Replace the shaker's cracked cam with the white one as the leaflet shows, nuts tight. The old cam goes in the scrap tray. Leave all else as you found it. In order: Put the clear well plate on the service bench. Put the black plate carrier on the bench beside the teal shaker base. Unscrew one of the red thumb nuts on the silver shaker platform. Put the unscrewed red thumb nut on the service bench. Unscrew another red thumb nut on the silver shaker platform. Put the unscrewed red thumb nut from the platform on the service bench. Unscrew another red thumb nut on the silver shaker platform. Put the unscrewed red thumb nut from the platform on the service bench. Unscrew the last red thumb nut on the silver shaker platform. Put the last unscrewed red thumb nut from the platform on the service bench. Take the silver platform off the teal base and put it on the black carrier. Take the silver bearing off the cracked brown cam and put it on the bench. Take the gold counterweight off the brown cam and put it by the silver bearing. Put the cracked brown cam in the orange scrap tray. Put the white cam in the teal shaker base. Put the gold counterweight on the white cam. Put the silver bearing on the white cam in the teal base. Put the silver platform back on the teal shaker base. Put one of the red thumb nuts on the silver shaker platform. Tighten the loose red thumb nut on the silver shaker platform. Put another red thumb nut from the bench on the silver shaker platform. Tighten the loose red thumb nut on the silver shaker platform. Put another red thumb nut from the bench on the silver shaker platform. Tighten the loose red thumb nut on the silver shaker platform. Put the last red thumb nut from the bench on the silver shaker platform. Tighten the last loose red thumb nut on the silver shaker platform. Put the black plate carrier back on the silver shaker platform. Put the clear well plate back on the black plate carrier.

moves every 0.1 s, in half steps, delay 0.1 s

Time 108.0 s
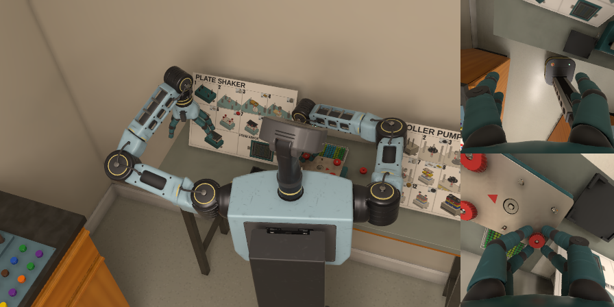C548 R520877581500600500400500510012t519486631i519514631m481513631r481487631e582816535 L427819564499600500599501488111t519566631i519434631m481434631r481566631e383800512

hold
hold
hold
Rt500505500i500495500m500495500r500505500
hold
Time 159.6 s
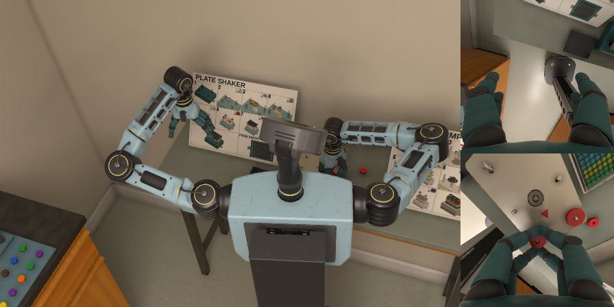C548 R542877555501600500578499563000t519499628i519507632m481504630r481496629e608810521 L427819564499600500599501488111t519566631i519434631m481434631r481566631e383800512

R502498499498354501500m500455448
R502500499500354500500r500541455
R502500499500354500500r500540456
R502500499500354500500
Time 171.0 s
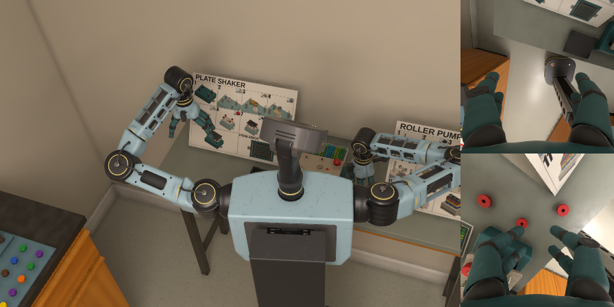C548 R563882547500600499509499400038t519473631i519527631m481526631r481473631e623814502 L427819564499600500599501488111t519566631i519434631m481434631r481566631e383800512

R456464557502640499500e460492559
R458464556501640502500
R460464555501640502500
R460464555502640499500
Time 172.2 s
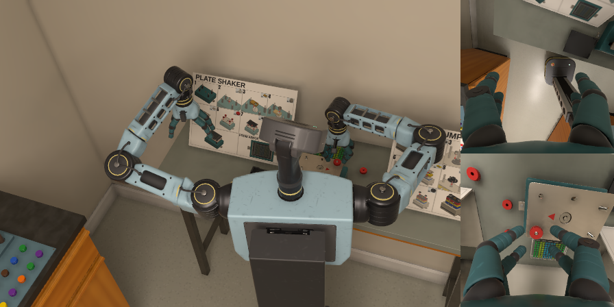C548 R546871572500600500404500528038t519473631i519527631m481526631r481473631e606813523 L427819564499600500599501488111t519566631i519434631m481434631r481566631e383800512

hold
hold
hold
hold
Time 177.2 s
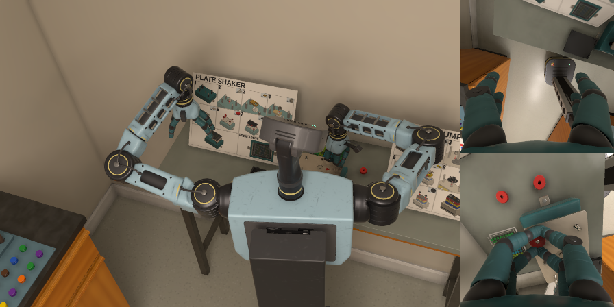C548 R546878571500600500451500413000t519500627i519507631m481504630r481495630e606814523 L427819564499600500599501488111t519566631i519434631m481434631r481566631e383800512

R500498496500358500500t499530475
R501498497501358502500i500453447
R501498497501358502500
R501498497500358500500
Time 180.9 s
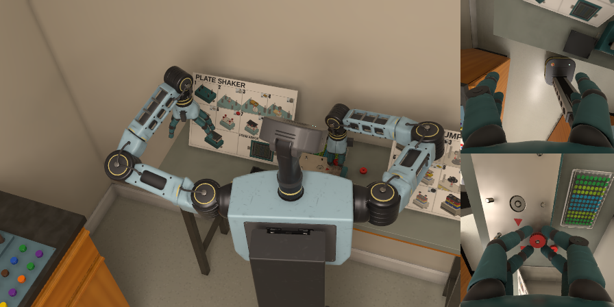C548 R548878571501600500541500591012t519486631i519514631m481513631r481486631e605811523 L427819564499600500599501488111t519566631i519434631m481434631r481566631e383800512

R501500497500644500500
R501500497500644500500
R501498497500644500500
R501498497500646500500
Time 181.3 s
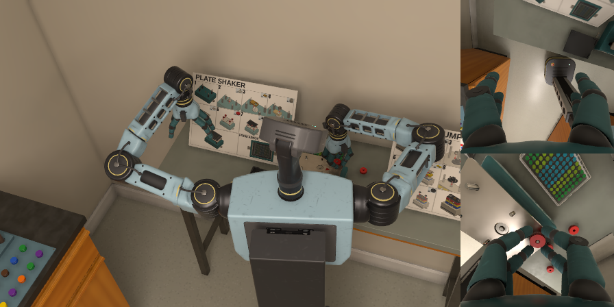C548 R548878570500600500598500519012t519486631i519514632m481513631r481486631e606812523 L427819564499600500599501488111t519566631i519434631m481434631r481566631e383800512

R501500497500646500500e500498500
R504500498500644500500
R502500499500644500500
R501498497500644500500
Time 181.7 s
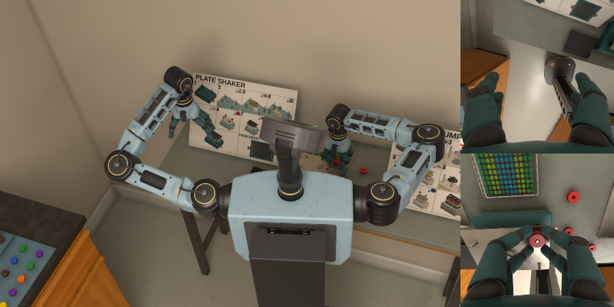C548 R547878570500600499579500439012t519486631i519514632m481513631r481486631e606812523 L427819564499600500599501488111t519566631i519434631m481434631r481566631e383800512

R501498497499644498500
R501500497499644498500
R501500497500644500500
R501500497500644500500
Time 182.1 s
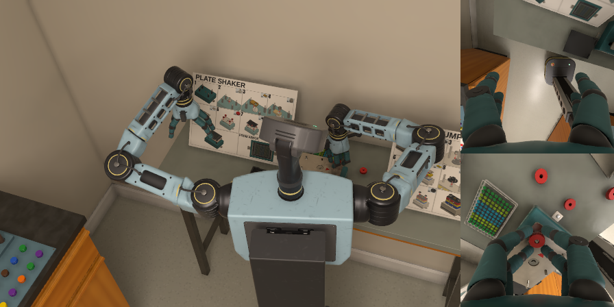C548 R547878570500600499506499400012t519486631i519514632m481513631r481486631e606814523 L427819564499600500599501488111t519566631i519434631m481434631r481566631e383800512

R501498497500644500500e500500500
R504500498500644500500
R502498499500644500500
R502500499500644500500
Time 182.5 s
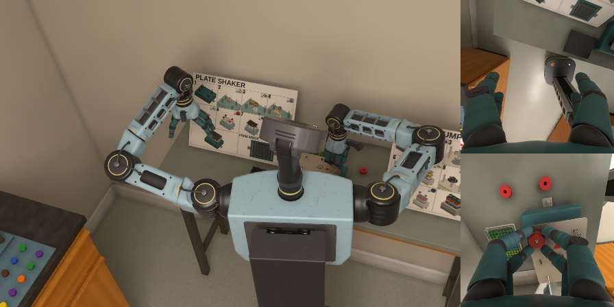C548 R546878571500600500429500429012t519486631i519514632m481513631r481486631e606814523 L427819564499600500599501488111t519566631i519434631m481434631r481566631e383800512

R501500497500644500500
R501500497500644500500
R501498497500620500500
R501498497500574500500
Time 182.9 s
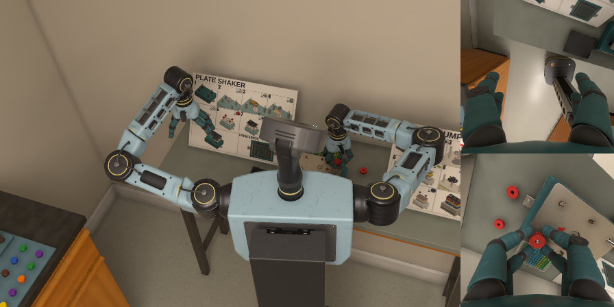C548 R547878571500600500400500496012t519486631i519514632m481513631r481486631e606815522 L427819564499600500599501488111t519566631i519434631m481434631r481566631e383800512

R501500497500532500500
hold
hold
hold
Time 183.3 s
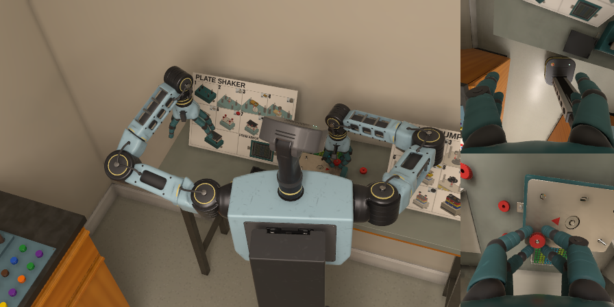C548 R547878572500600500404500528012t519486631i519514632m481513631r481486631e606816522 L427819564499600500599501488111t519566631i519434631m481434631r481566631e383800512

Rt500505500i500494500m500495500r500505500
hold
R501498497t500505500i500494500m500495500r500505500
R501498497501498502500t500505500i500494500m500494500r500505500
R501498497501496502500t500505500m500495500r500505500e497492504
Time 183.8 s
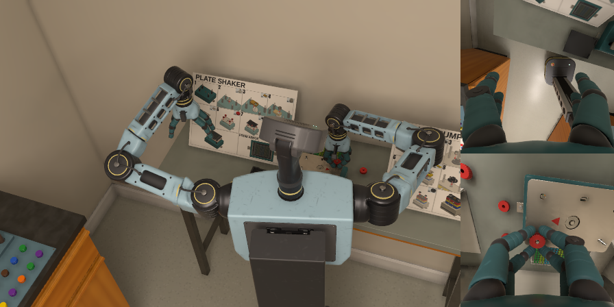C548 R547878572500600500404500528002t519491631i519509632m481509631r481491631e606816522 L427819564499600500599501488111t519566631i519434631m481434631r481566631e383800512

R501498497500492500500t500506497i500490495m500491496r500508496
R501498497500480500500t500516490i500475483m500475484r500524485
R501500497500462500500t500525482i500463469m500464470r500536471
R501498497500426500500t500528481i500460465m500461466r500539467
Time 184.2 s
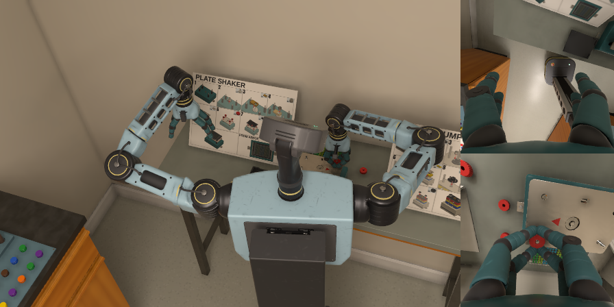C548 R547878572500600500403500523000t519494630i519505631m481505631r481494630e606815523 L427819564499600500599501488111t519566631i519434631m481434631r481566631e383800512

R501498497500392500500t500526482i500461467m500462468r500538469
R501496497500368500500t500529479i500458460m500461463r500538464
R501496497500358500500t499530477i500457455m500458457r500541458
R501498497500354500500t499532474i500454448m500456450r500544451
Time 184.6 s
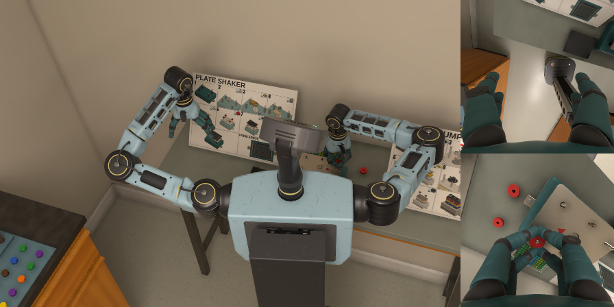C548 R546878571500600500405499470000t519497628i519504630m481503630r481497629e606815523 L427819564499600500599501488111t519566631i519434631m481434631r481566631e383800512

R501498497500354500500t499532473i500454447
R501498497501354502500m500456449e497488504
R501498497501354502500
R501498497501354502500i500453446
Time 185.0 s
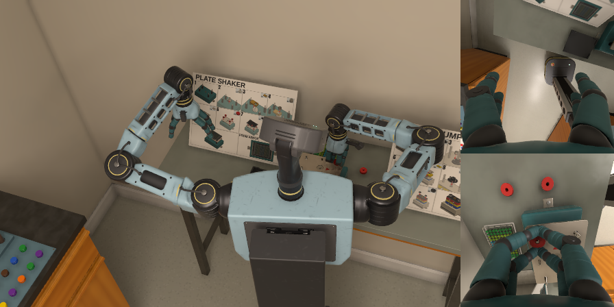C548 R546878571500600499460499408000t519498628i519505631m481503630r481497629e606814523 L427819564499600500599501488111t519566631i519434631m481434631r481566631e383800512

R501498497502354499500
R501498497502354499500i500453445
R501498497502354499500
R501498497500354500500t499531474m500455448
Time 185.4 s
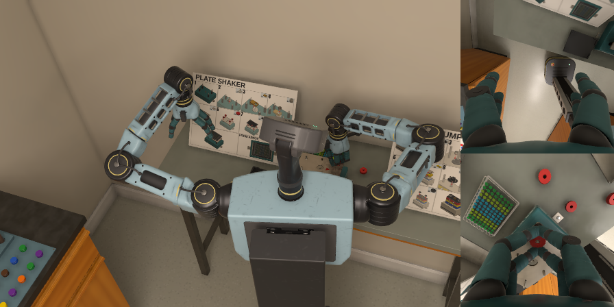C548 R547878570500600499552499415000t519500627i519504631m481504630r481497629e606813523 L427819564499600500599501488111t519566631i519434631m481434631r481566631e383800512

R503498496500356500500t499528477i500454446
R503498496500356500500
R503498496500354500500r500541453e502490499
R503498496500354500500i500453445m500455447r500541454
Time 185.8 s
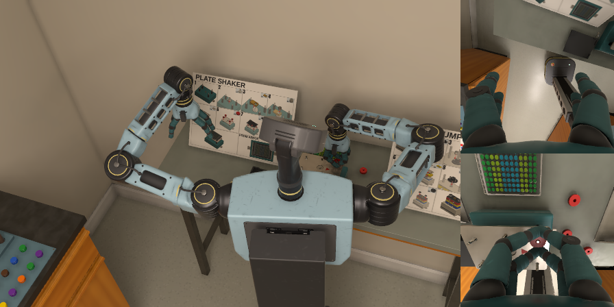C548 R547878570501600500599499483000t519500626i519505631m481504631r481499628e605812523 L427819564499600500599501488111t519566631i519434631m481434631r481566631e383800512

R504498498500354500500
R504498498500354500500
R504498498498354501500
R502498499498354501500i500452444m500454446
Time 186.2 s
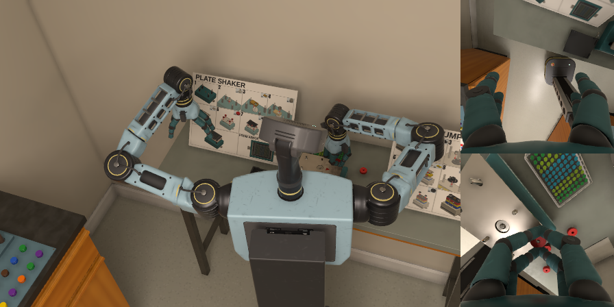C548 R548877571501600500584499555000t519500626i519506632m481505631r481499628e605811523 L427819564499600500599501488111t519566631i519434631m481434631r481566631e383800512

R503498501498356501500
R503500501501356502500
R502500499501356502500i500452443e500496500
R500498500500354500500m500453445
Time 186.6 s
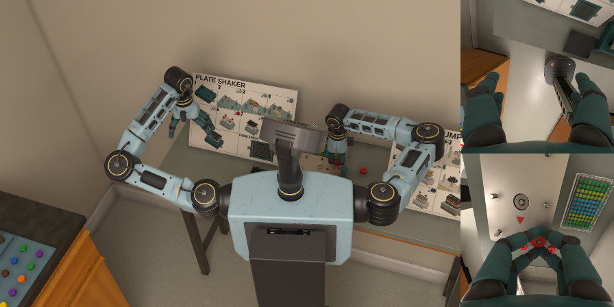C548 R548877571501600500514500599000t519500626i519506632m481506632r481499627e605811523 L427819564499600500599501488111t519566631i519434631m481434631r481566631e383800512

R500498500500362500500
R500500500500402500500
R500500500500448500500
R499500498500482500500
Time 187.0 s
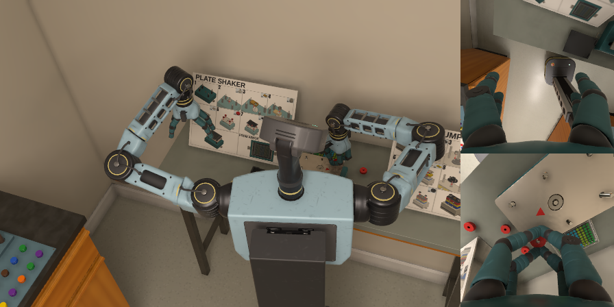C548 R548877572500600500440500580000t519500626i519506632m481506632r481500627e606811523 L427819564499600500599501488111t519566631i519434631m481434631r481566631e383799512

hold
hold
hold
R499498498500504500500t500525480i500454450m500454451r500538461
R499498498500512500500t500512493i500468475m500469476r500523483
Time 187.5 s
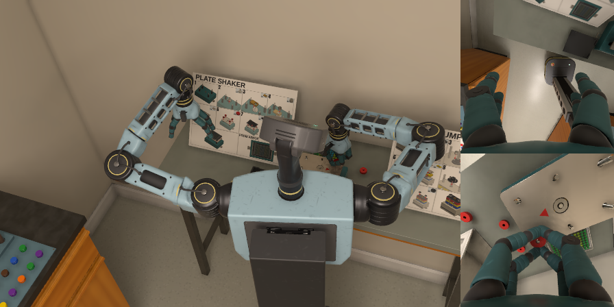C548 R547877572500600500433500574000t519500626i519506632m481507632r481500627e605811523 L427819564499600500599501488111t519566631i519434631m481434631r481566631e383799512

R499498498500528500500t500493503i500495495m500495495r500498500
R499500498501548502500t500486505i500508500m500506499r500487504
R499498498501582502500i500508500
R501500497500612500500e500500500
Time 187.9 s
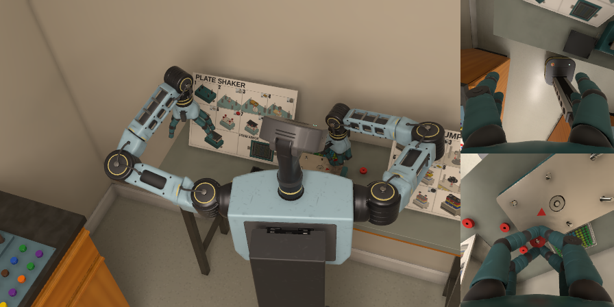C548 R547877572500600500444500583000t519496628i519508631m481509631r481496628e605811523 L427819564499600500599501488111t519566631i519434631m481434631r481566631e383799512

R501500497500634500500m500503500r500493502
R501500497500642500500r500497501
R501500497500644500500r500499500
R501498497500644500500
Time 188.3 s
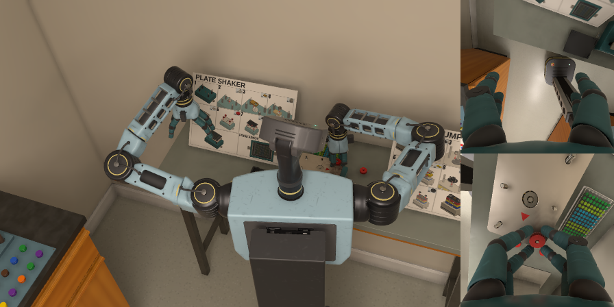C548 R548877571500600500511500599011t519487631i519513631m481513631r481486631e605811523 L427819564499600500599501488111t519566631i519434631m481434631r481566631e383799512

R501498497500644500500e500500500
R501498497502644499500
R503500496502644499500
R502500499500644500500
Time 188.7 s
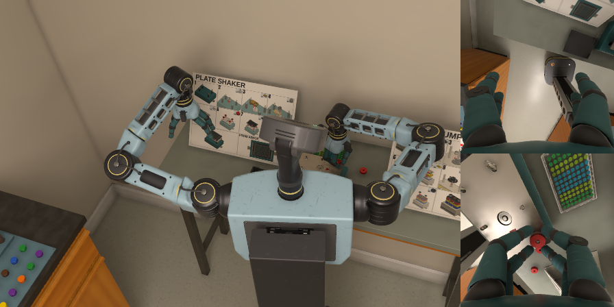C548 R548877571500600500587500548011t519487631i519514631m481514631r481486631e606812523 L427819564499600500599501488111t519566631i519434631m481434631r481566631e383799512

R502500499500644500500
R502498499500644500500e500502500
R501498497500644500500
R501498497500644500500
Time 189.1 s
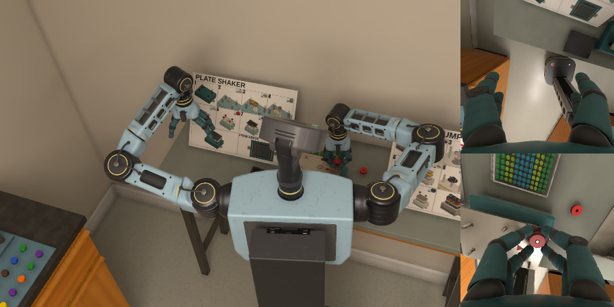C548 R548877570500600499597500477011t519487631i519514631m481514631r481486631e606813523 L427819564499600500599501488111t519566631i519434631m481434631r481566631e383799512

R501500497500644500500
R501500497500644500500e495500504
R501500497500646500500
R501498497500646500500
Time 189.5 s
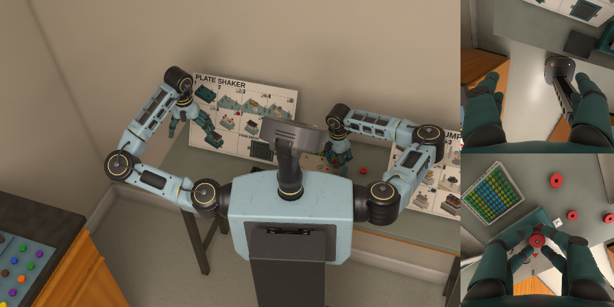C548 R547877570500600500537500407011t519487631i519514631m481514631r481486631e606813523 L427819564499600500599501488111t519566631i519434631m481434631r481566631e383800512

R501498497500644500500
R501500497500644500500
R501500497500644500500
R501500497500644500500
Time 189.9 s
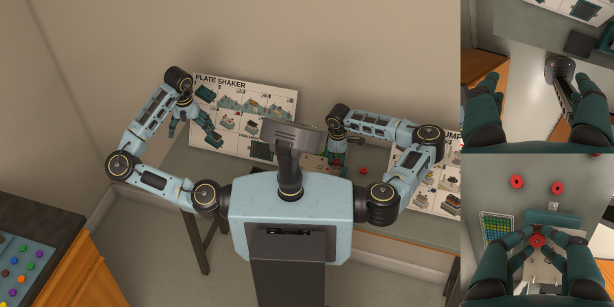C548 R546877571500600500464500407011t519487631i519514631m481514631r481486631e606814523 L427819564499600500599501488111t519566631i519434631m481434631r481566631e383800512

R501498497500644500500
R501500497500644500500e498500501
R501500497500644500500
R501500497500636500500
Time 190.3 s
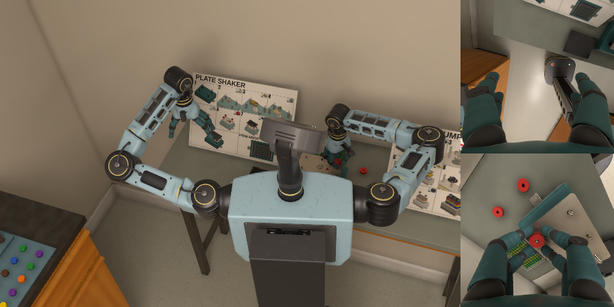C548 R546877571500600500406500465011t519487631i519514631m481514631r481486631e606815523 L427819564499600500599501488111t519566631i519434631m481434631r481566631e383800512

R501500497500598500500
R502498499501552502500
R502498499
hold
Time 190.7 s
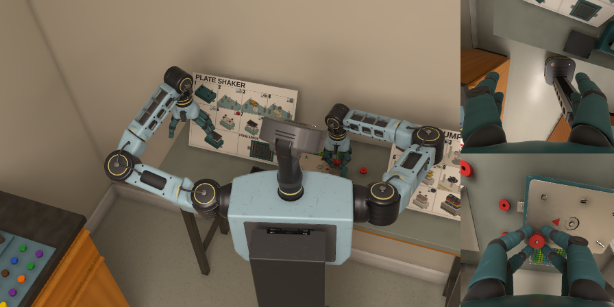C548 R547877572500600500404500527011t519487631i519514631m481514631r481486631e606815523 L427819564499600500599501488111t519566631i519434631m481434631r481566631e383800512

R503500496500500500500
hold
Rt499505500i500494500m500495500r500505500
R501498497
R501498497500498500500t500506500i500494500m500495500r500505500
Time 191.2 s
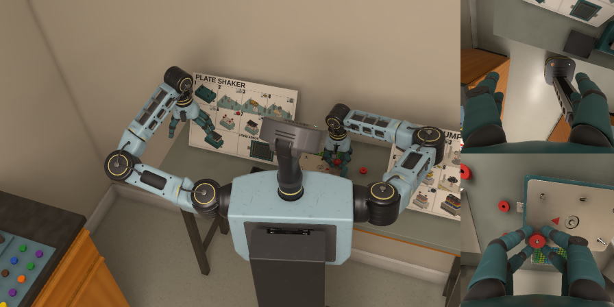C548 R547877572500600500404500528009t519487631i519513632m481513631r481487631e606815522 L427819564499600500599501488111t519566631i519434631m481434631r481566631e383800512

Rt500506500i500494500m500495500r500505500
Rm500495500r500505500
R501498497500496500500t500506497i500490495m500490496r500510496
R501500497500488500500t500519489i500471482m500472483r500527483
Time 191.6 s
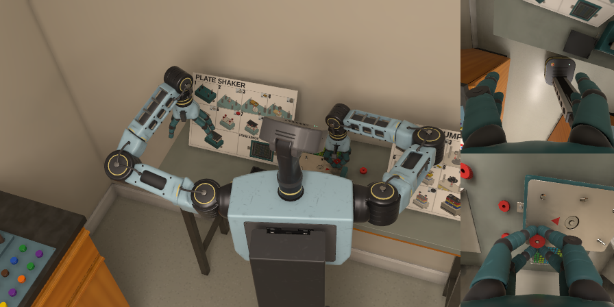C548 R547877572500600500404500527000t519493632i519507632m481508632r481492632e606815522 L427819564499600500599501488111t519566631i519434631m481434631r481566631e383800512

R501500497500474500500t500528481i500460468m500461470r500538470
R501498497500444500500t500529479i500458463m500460465r500540465
R501498497500406500500t500528480i500459465m500462467r500539467
R501498497500376500500t500527481
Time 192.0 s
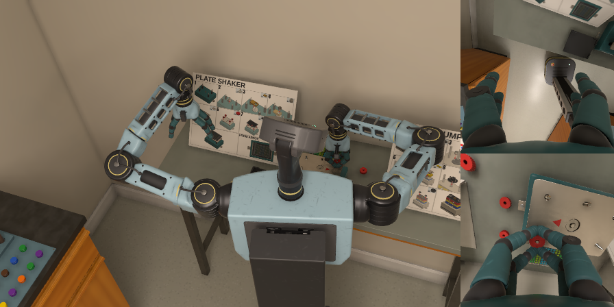C548 R547877572500600500401500514000t519496630i519505631m481505630r481495630e606815523 L427819564499600500599501488111t519566631i519434631m481434631r481566631e383800512

R501498497500362500500t500530477i500456458m500459461r500542461
R501498497500356500500t500533474i500454452m500456455r500544455e497488504
R500498496500354500500t499535470i500452445m500454448r500546448
R500498496500354500500
